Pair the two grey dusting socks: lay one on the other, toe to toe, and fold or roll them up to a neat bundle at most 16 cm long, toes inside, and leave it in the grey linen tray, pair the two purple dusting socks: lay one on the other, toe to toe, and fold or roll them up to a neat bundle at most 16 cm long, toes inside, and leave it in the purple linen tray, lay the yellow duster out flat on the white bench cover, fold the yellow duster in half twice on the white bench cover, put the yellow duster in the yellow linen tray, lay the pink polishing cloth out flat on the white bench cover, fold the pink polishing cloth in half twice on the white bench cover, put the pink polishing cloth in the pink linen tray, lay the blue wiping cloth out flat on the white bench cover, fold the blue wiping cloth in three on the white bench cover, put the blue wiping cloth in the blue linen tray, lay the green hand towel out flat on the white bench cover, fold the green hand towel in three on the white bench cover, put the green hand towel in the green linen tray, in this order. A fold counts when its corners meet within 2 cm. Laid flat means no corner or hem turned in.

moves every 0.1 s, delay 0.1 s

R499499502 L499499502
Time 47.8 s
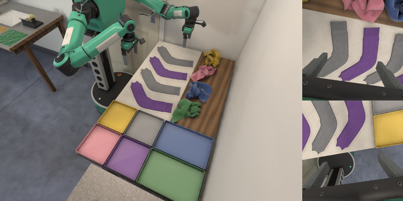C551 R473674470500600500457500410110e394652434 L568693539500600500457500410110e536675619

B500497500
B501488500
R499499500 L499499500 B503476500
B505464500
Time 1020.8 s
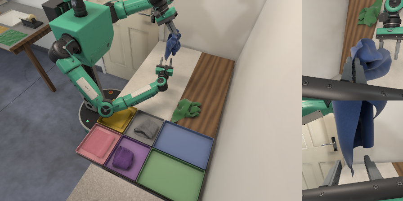C551 R530697501519486597598500481050e434724416 L537642484552582476426557535004e527631582

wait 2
R499499500
hold
R499499499
hold
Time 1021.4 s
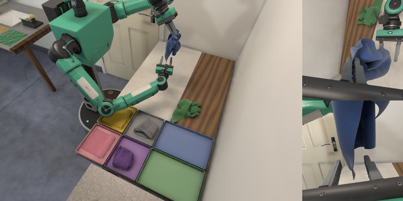C551 R530697501519486597598500480050e434724416 L537642484552582476426557535004e527631582

hold
hold
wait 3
R499499500500500500482
hold
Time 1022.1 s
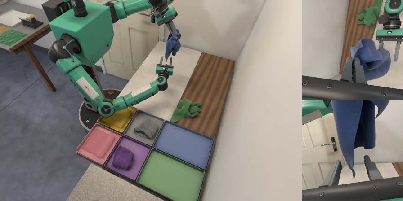C551 R530697501520486597598500480050e434724416 L537642484552582476426557535004e527631582

hold
hold
R498499500500500500482
hold
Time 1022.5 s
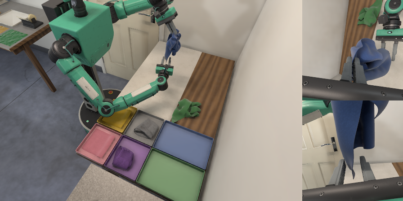C551 R530697501520486597598501480022e434724416 L537642484552582476426557535004e527631582

R499499500
hold
hold
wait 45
R498499500500500499493
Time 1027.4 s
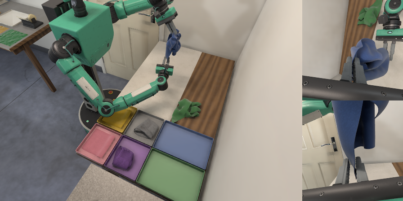C551 R530697501520486597598501480014e434724416 L537642484552582476426557535004e527631582

R498499500500500499493
R499499500500500500493
hold
R499499500500500500495
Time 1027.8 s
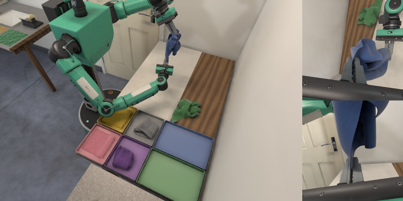C551 R530697501519486597598500480003e434724416 L537642484552582476426557535004e527631582

hold
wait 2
R498498499499500500500
R496496495496501501500 L499500503499500500500
R494494490493502502500 L500502505
